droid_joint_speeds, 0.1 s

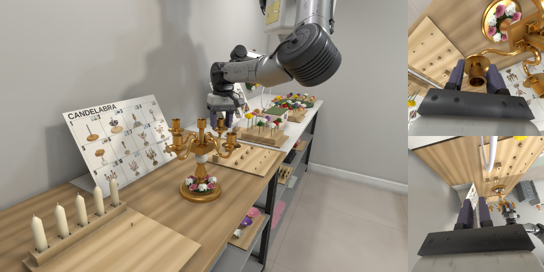R joints -38 23 12 140 52 -79 -49, 222 -255 300, 28 49 -82, -86 50 0, 15. L joints 15 53 -61 124 36 -83 -9, 284 246 219, 2 3 -100, 95 30 3, 45. Torso joints 634. Base. Camera 333 1071 473, 1 -94 -34, -100 -2 2

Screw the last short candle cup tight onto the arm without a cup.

[0.00, 0.00, 0.00, 0.00, 0.00, 0.00, 0.00, 0.84, 0.00, 0.00, 0.00, 0.00, 0.00, 0.00, 0.00, 0.57, 0.000, 0.000, 0.000, 0.00]
